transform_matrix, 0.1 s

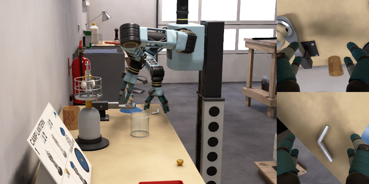R 170 -143 30, 0 0 -100, 86 -52 0, 112, tips 19 -65 131, 19 66 131, -19 65 131, -19 -66 131. L 358 42 151, 34 -3 -94, 10 99 0, 99, tips 19 58 131, 19 -57 131, -19 -57 132, -19 57 131. Base. Camera 369 1998 614, -4 -97 -22, -100 4 0
right matrix: 0.518 0.855 0.001 0.170 0.855 -0.518 0.001 -0.143 0.001 0.000 -1.000 0.030; gripper: 0.112; thumb: 0.019 -0.065 0.131; index: 0.019 0.066 0.131; middle: -0.019 0.065 0.131; ring: -0.019 -0.066 0.131
left matrix: -0.936 0.101 0.338 0.358 0.096 0.995 -0.033 0.042 -0.340 0.002 -0.941 0.151; gripper: 0.099; thumb: 0.019 0.058 0.131; index: 0.019 -0.057 0.131; middle: -0.019 -0.057 0.132; ring: -0.019 0.057 0.131
base: 0.000 0.000 0.000

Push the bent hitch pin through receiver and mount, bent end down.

right matrix: 0.518 0.855 0.001 0.169 0.855 -0.518 0.001 -0.144 0.001 0.000 -1.000 0.028; gripper: 0.091; thumb: 0.019 -0.054 0.131; index: 0.019 0.054 0.131; middle: -0.019 0.053 0.131; ring: -0.019 -0.053 0.131
left thumb: 0.019 0.057 0.131; ring: -0.019 0.058 0.131
